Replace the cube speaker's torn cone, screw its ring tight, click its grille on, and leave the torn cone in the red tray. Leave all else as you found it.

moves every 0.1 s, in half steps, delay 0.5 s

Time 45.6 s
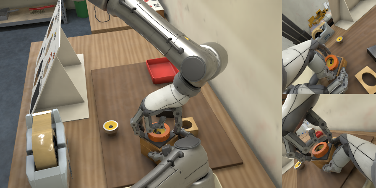C537 R508656397439550561571500571066t512510634i525591635m507592635r489592631e465594292 L506643399501600500600499495073t511494634i526405636m507404635r489456571e462547421

Rt502545489 L496500498t501495500i500504500m500506500
Rt502545489 L496500498500496500500t501491500i500508500m500509500
Rt502545489 L496500498500492500500t502490500i500510500m500510500
Rt502545489 L498498499500486500500t502490500i500510500m500505500
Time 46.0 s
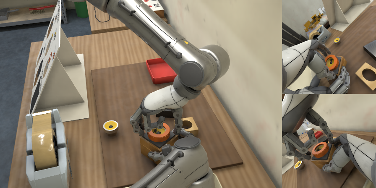C537 R508656397439550561571500570066t512510634i525591635m507592635r489592631e465594292 L506643399500600500600500494073t511494634i526405636m507404635r489456571e463547421

Rt502545489 L498498499501468498500t501497500i500505500m500505500
Rt502545489 L497498501501446498500t500493499i499504499m500505499e494502512
Rt502545489 L497498501498418499500t501477496i498512498m500512497r500500497
Rt502545489 L499498502498396499500t504461489i498519496m500518494
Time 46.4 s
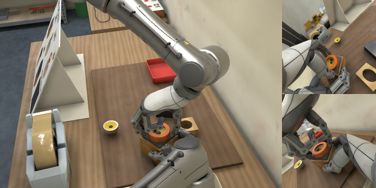C537 R508656397439550561571500570066t512510634i525591635m507592635r489592631e465594292 L506643399500600500600500496056t513486634i526413636m507413635r489456571e463548421

Rt502545489 L497498501498386499500t504458488i498521496m500519494r500500497e449508575
Rt502545489r500494499 L497498501499384497500t504458487i497523495m499521494r500500497
Rt502545489 L497498501499384497500t504460488i497521496m499520495r500500497e425502592
Rt502545489 L495498502496384498500t503464490i498519496m499517495r500500497
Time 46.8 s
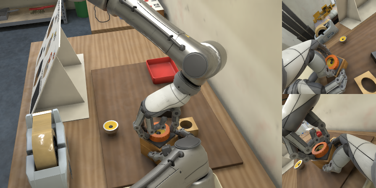C537 R508656397439550561571500570066t512510634i525591635m507592635r489592631e465593292 L506643398500600501595499533051t513484634i526415635m507416635r489456570e460548425

Rt502545489r500493500 L497500501497386496500t502469492i498516497m500514496r500499497e418494579
Rt502545489 L497500501497390496500t502476495i499512498m500511497r500499497
Rt502545489 L496500500497400496500t501481497i499510499m500508498r500499497
Rt502545489 L495500497497412496500t501483498i499509499m500507499e430524534
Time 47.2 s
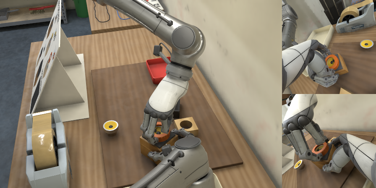C537 R508656397439550561571500571066t512510634i525591635m507592635r489592631e465594292 L506643399500600502540498592050t513483634i526416635m506418635r489456566e448549443

Rt502545489 L494500495497418496500t501484498i498509499r500499498
Rt502545489 L495500493499416497500t501481497i498510499m500509498e394612487
Rt502545489 L495500493500412496500t502475495i499512498m500511497r500499499
Rt502545489m499487498 L497500494500402496500t502470494i499513498m500512497
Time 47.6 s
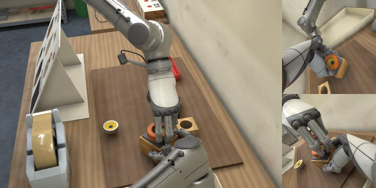C537 R508656397439550561571500571066t512510634i525591635m507592635r489592631e465593292 L506643399499600502464498593050t513483634i527416635m507417635r489455562e433546457

Rt502545489i498474497 L497500494500390496500t502469493i499514498m500513497
Rt502545489 L498500495502384496500t502469493
Rt502545488 L499500493504384497500t502470494e476604361
Rt502545488 L499500493504382497500t502472494
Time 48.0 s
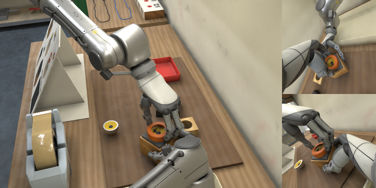C537 R508656397439550561571500571066t512510634i525591635m507592635r489592631e465594292 L506643399499600500417499556051t513484634i526417635m506417635r489454560e414565456

Rt502545489 L499500493503384499500t502473494i498513498m500512497e528560356
Rt502545489 L499498493503412499500t502474495i498512498m500511497
Rt502545489 L499496493504456500500t501476495m500510497
Rt502545489 L500494496t501476495i499511498
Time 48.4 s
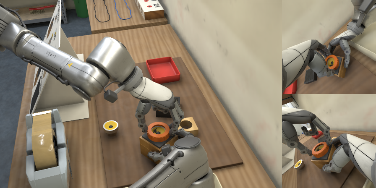C537 R508656397439550561571500571066t512510634i525591636m506592635r489592631e465593292 L505643399500600499402500480050t513484634i526417636m506417635r489454560e401590433

Rt502545489 L500492496t501477495
Rt502545489 L500492496t501475495i499512498m500511497
Rt502545489 Lt502473495i498513498m500512497
Rt502545489 Lt502472494i498514498
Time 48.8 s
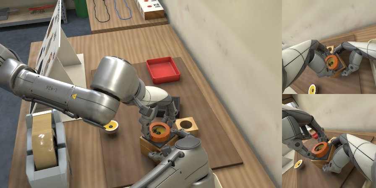C537 R508656397439550561571500571066t512510634i525591636m506592635r489592631e465593292 L505642399500600500431500427050t513484634i526416636m506417635r489454560e404599412

Rt502545489 Lt502472494
Rt502545489 Lt502472494
Rt502545489 L498494499t502472494
Rt502545489 L498486499t501472494
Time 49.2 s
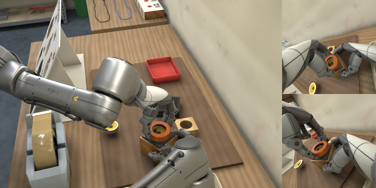C537 R508656397439550562571500570066t512510634i525591636m506592635r489592631e465593292 L505641399500600500431501427050t513483634i526416635m506417635r489454560e405599411

Rt502545489 L496480507500496500500t501473494
Rt502545489 L492476523500492500500t501473495
Rt502545489 L484476548500480500500t501473495
Rt502545489 L475480573500468500500t501473495e493498514
Rt502545489 L471496591500456500500t501474495e493498510
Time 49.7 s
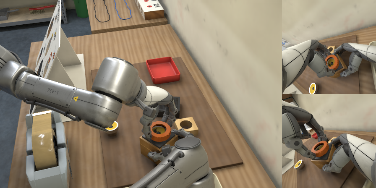C537 R508656397439550561571500570066t512510634i525591636m506592635r489592631e465593292 L505641399500600501431501427050t513483634i526416636m506417635r489454560e405599411

Rt502545489 L470518600500444500500t501474495i498513498e498500499
Rt502545489 L471546589500440500500t501475495m500511497e507502486
Rt502545489 L477572569502440501500t501475495e517504475
Rt502545489 L485582546502450501500t501475495i499513498
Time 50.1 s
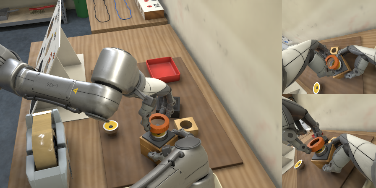C537 R508656397439550562571500570066t512510634i525591636m506592635r489592631e465593292 L503636406500600500439501421050t513483634i526416636m506417635r489454560e403599413

Rt502545489 L491576525502464501500t501474495
Rt502545489 L495560509502478501500t501474495
Rt502545489 L497544501501486498500t501474495
Rt502545489 L498528499t501474495
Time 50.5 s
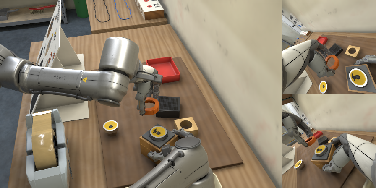C537 R508656397439550561571500570066t512510634i525591636m506592635r489592631e465593292 L498642425501600499473499404050t513483634i526416636m506417635r489454560e404599411

Rt502545489 L498518499t501475495
Rt502545489 Lt501475495
Rt502545489 L498502499t501475495
Rt502545489 Lt501475495
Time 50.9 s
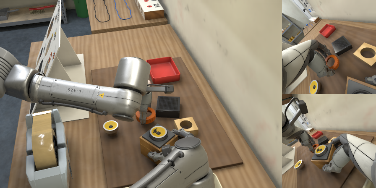C537 R508656397439550561571500570066t512510634i525591636m506592635r489592631e465593292 L496657430500600500497500400050t513483634i526416636m507417635r489454560e407599406

Rt502545489 Lt501475495
Rt502545489 Lt501476495i498512498
Rt502545489 Lt500488498i499506499m500505499
Rt502545489 Lt500501500i501500500m500500501
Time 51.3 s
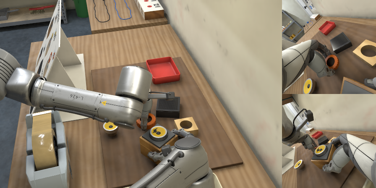C537 R508656397439550561571500570066t512510634i525591636m506592635r489592631e465593292 L496660430501600500499500400050t513483634i526416636m507417635r489454560e408600405

Rt502545489 Li500499500m500499500
Rt502545489
Rt502545489 Lt500499500i500499500m500499499
Rt502545489 Lt500501500i500498500m500498500
Rt502545489 Lt499504500i500494500m500494500r500500501
Rt502545489 L500498500t499508500i499492500m500492500r500502505
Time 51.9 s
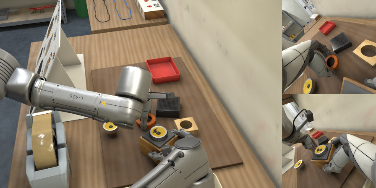C537 R508656397439550561571500570066t512510634i525591636m506592635r489592631e465593292 L496660430501600500499500400054t513486634i527415636m507416636r489454560e407600405

Rt502545489 Lt499508500i499492500m500491500r500503507
Rt502545489 Lt499504500r500502507
Rt501545489 Lr500500506
Rt501545489 Lr500500504
Rt501545489
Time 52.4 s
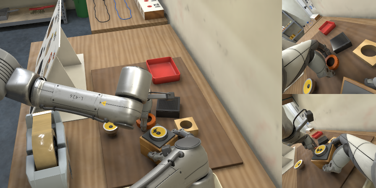C537 R508656397439550561571500570066t512510634i525591636m506592635r489592631e465593292 L496660430501600500499500400064t512490634i526409636m507410635r489455562e408600405

Rt501545489
Rt501545489 L498494499
Rt501545489 L498488499
Rt501545489 L499478497
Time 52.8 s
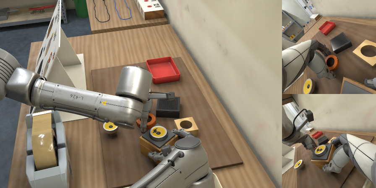C537 R508656397439550561571500570066t512510634i525591636m506592635r489592631e465593292 L496660430501600500499500400073t511494634i526404636m507404635r489456570e408600405

Rt501545489 L500466496500502500500
Rt501545489 L504452484502510501500
Rt501545489 L509442466502522501500e498498512
Rt501545489 L514432447502534501500e497496514
Rt501545489 L519426433502546501500e496496516
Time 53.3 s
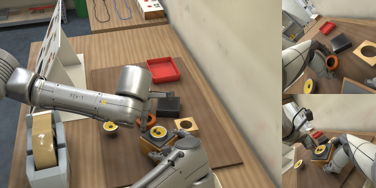C537 R508656397439550561571500570066t512510634i525591636m506592635r489592631e465593292 L496659430501600500499500400073t511494634i526404636m507404635r489457571e407600405

Rt501545489m500487498 L524430420502552501500e501496512
Rt501545489 L525444414502554501500e507496508
Rt501545489 L526468416500546500500e511496501
Rt501545489 L520498427500534500500e511498497
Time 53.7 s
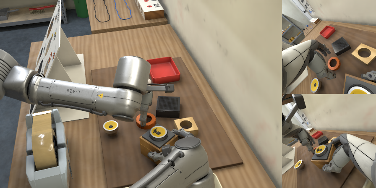C537 R508656397439550561571500570066t512510634i525591636m506592635r489592631e465593292 L498649425500600501488501401073t511494634i526404636m507404635r489457571e406600407

R498502499500500500500t501545489 L514518448500522500500e508500493
Rt501545489 L509520471500514500500
Rt501545489 L503514486
Rt501545489
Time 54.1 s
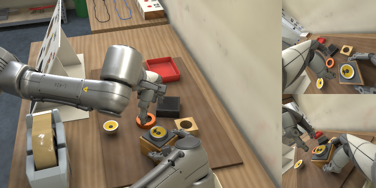C537 R508656397439550561571500570066t512510634i525591636m507592635r489592631e465593292 L503636408501600503453503412073t511494634i526404636m507404635r489457571e406599409

Rt501545489
Rt501545489
Rt501545489
Rt501545489 L500504500t501497500i500503500m500504500
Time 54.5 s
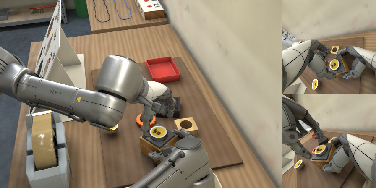C537 R508656397439550562571500570066t512510634i525591636m507592635r489592631e465593292 L505639399501600503441503420073t511494634i526404636m507404635r489457571e407599408

Rt501545489 L500510500499500497500t501493500i500507500m500507500
Rt501545489 L498516499t502491500i500510500m500510500
Rt502545489 L497520501t502490500i500510500m500511500
Rt502545489 L498518499t502490500i500510500m500511500
Rt502545489 L498514499t502490500i500510500m500506500
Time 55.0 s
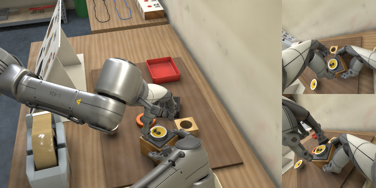C537 R508656397439550562571500570066t512510634i525591636m507592635r489592631e465593292 L505639399501600503441503420073t511494634i526404636m507404635r489457571e407599407

Rt502545489 L498508499t501493500i500505500m500505500
Rt502545489 Lt500502500i500501500m500501500
Rt502545489 L498498499t500495499i500503499m500504499r500500499
Rt502545489 L498494499t500493499i499505499m500505499r500500498
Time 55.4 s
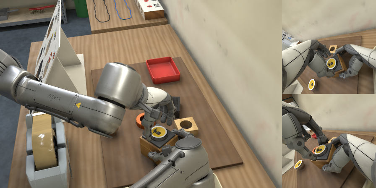C537 R508656397439550562571500570066t512510634i525591636m507592635r489592631e465593292 L505643399502600502441503420050t513483634i526416636m507417635r489457571e406600407

Rt502545489 L498486499t500493499
Rt502545489 L498476499t500492499m500505499r500499498
Rt502545489 L499464502t500491498i500505499m500506498r500499498
Rt502545489 L499456506t501489498i500506499
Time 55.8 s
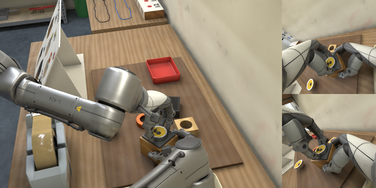C537 R508656397439550562571500570066t512510634i525591636m507592635r489592631e465593292 L505644399502600502441503420040t514478634i526422635m507421635r489457571e406600407

Rt502545489 L502446526500498500500t501488498m500506498r500500498e514490521
Rt502545489 L503442554500494500500t501487498i499506499m500507499e516486533
Rt502545489 L505442577500490500500t501485497i499507499m500507498r500500498e517484541
Rt502545489 L506448591500488500500t501484497m500508498e514482541
